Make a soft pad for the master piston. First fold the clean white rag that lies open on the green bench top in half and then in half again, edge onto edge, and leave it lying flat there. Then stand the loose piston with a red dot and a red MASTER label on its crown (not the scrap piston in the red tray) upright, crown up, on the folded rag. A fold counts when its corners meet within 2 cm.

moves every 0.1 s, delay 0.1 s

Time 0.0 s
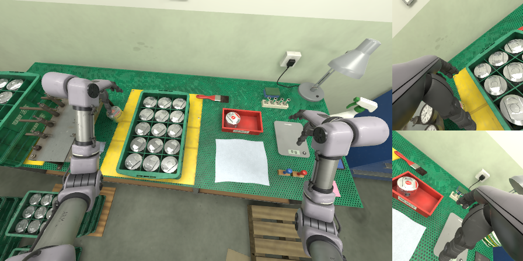C564 R603626315500600500511500599096t515488623i526605624m505606625r484606622l460602603e595632231 L407626352500600500489500401096t515512623i526395624m505394625r484394622l460398603e407623262 E506563

hold
R500497500 L500497500
R500490500e500491500 L500490500e500491500
R500482500e500482500 L500481500e500482500
R500477501e500477500 L500477501e500477500
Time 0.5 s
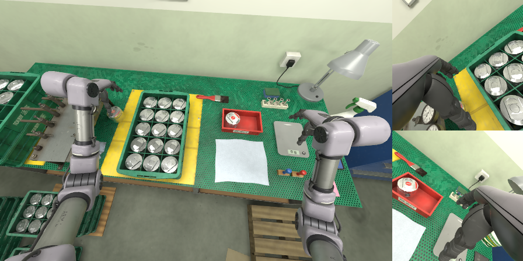C564 R603625315500600500511500599096t515488623i526605624m505606625r484606622l460602603e595632231 L407625352500600500489500401096t515512623i526395624m505394625r484394622l460398603e407624262 E506563

R500478500e500478500 L500478500e500478500
R500481500e500479498 L500482500e500480499
R500490500e500488498 L500490500e500488499
hold
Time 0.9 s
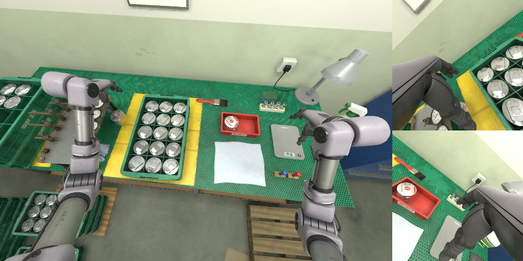C564 R603626315500600500511500599096t515488623i526605624m505606625r484606622l460602603e595632231 L407626352500600500489500401096t515512623i526395624m505394625r484394622l460398603e407624262 E506563

hold
hold
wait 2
B501501498
B502504492
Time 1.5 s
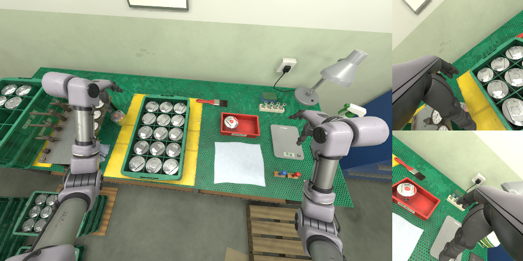C564 R603626315500600500511500599096t515488623i526605624m505606625r484606622l460602603e595632231 L407626352500600500489500401096t515512623i526395624m505394625r484394622l460398603e408623262 E506563

B504508483
B506512475
R500500500 B508516468
B510520460
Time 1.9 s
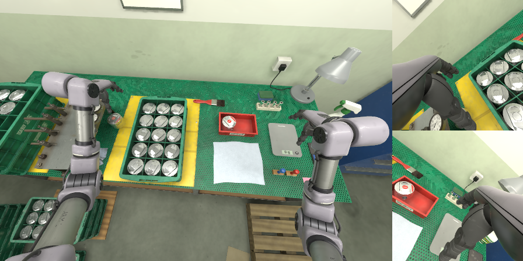C564 R603626315500600500511500599096t515488623i526605624m505606625r484606622l460602603e595631231 L407626352500600500489500401096t515512623i526395624m505394625r484394622l460398603e408623262 E506563

B512523453
B514526447
B516529440
B517531435
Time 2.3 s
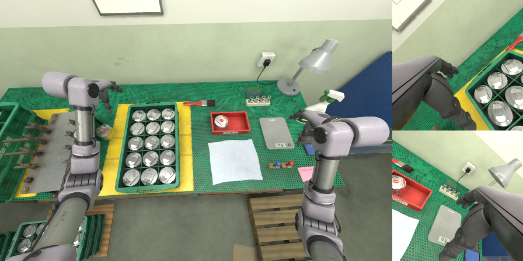C564 R603626315500600500511500599096t515488623i526605624m505606625r484606622l460602603e595631231 L407626352500600500489500401096t515512623i526395624m505394625r484394622l460398603e408623262 E506563

B519534429
B520536424
B521538422
B522539419
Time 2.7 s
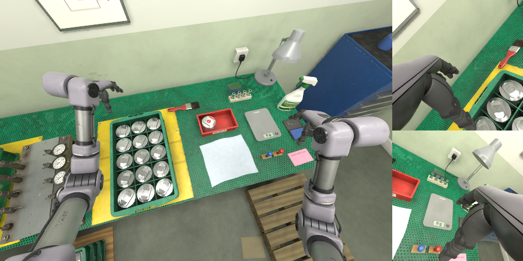C564 R603626315500600500511500599096t515488623i526605624m505606625r484606622l460602603e595631231 L407626352500600500489500401096t515512623i526395624m505394625r484394622l460398603e408623262 E506563

B523541415
B523540415
B524541414
B524542412
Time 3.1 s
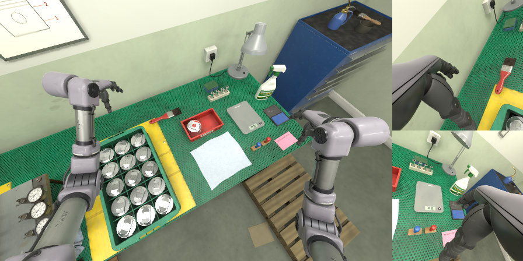C564 R603626315500600500511500599096t515488623i526605624m505606625r484606622l460602603e595631231 L407626352500600500489500401096t515512623i526395624m505394625r484394622l460398603e408623262 E506563

B524542413
B523540416
B522538419
B522538420
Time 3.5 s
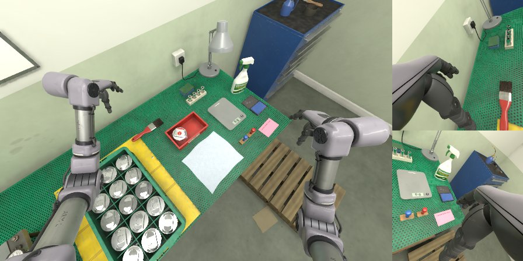C564 R603626315500600500511500599096t515488623i526605624m505606625r484606622l460602603e595631231 L407626352500600500489500401096t515512623i526395624m505394625r484394622l460398603e408623262 E506563

B520536425
B519534428
B517532433
B516529439
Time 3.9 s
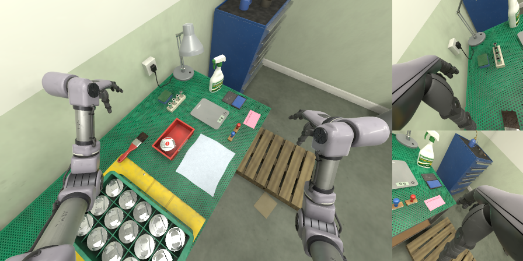C564 R603626315500600500511500599096t515488623i526605624m505606625r484606622l460602603e595631231 L407626352500600500489500401096t515512623i526395624m505394625r484394622l460398603e408623262 E506563

B515527444
B513524452
B510520459
B508517465
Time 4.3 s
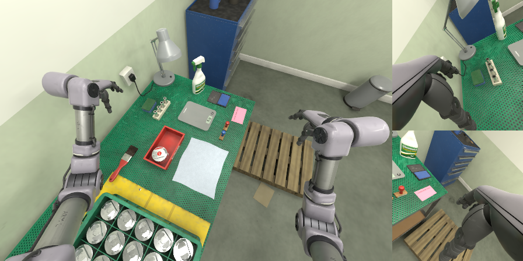C564 R603626315500600500511500599096t515488623i526605624m505606625r484606622l460602603e595632231 L407626352500600500489500401096t515512623i526395624m505394625r484394622l460398603e408623262 E506563

B507513473
B505510481
B503506489
hold
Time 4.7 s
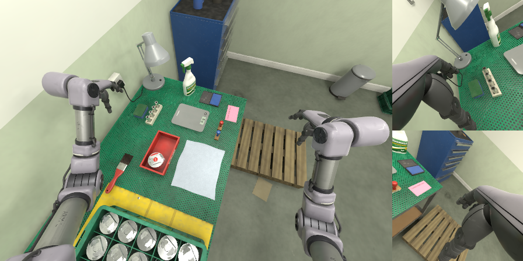C564 R603626315500600500511500599096t515488623i526605624m505606625r484606622l460602603e595632231 L407626352500600500489500401096t515512623i526395624m505394625r484394622l460398603e408623262 E506563

hold
hold
hold
hold
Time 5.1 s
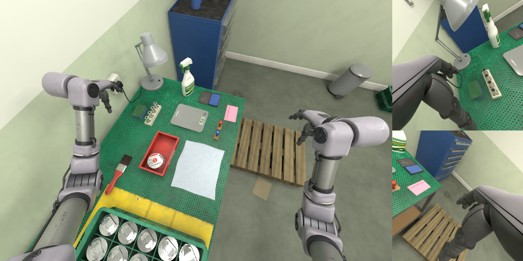C564 R603626315500600500511500599096t515488623i526605624m505606625r484606622l460602603e595631231 L407626352500600500489500401096t515512623i526395624m505394625r484394622l460398603e408623262 E506563

hold
Lr501516501l501505502
Lr504544492l506528506
Lr505562465l512557491
Lr503549448l511558462
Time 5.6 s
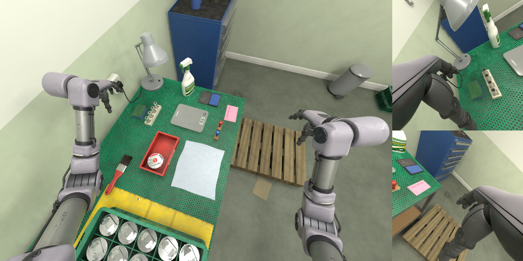C564 R603626315500600500511500599096t515488623i526605624m505606625r484606622l460602603e595631231 L407626352500600500489500401096t515512623i526395624m505394625r487424619l464415609e408623262 E506563

Lr501523456l506534453
Ll501508468
Lr500501493l499499488
Lr500499496l500500495
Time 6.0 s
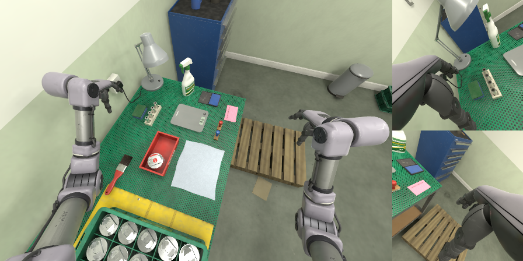C564 R603626315500600500511500599096t515488623i526605624m505606625r484606622l460602603e595631231 L407626352500600500489500401096t515512623i526395624m505394625r489461569l473462564e408623262 E506563

Lr500499497
Rr501484501l501495502
Rr504456492l506472506
Rr505438465l512443491
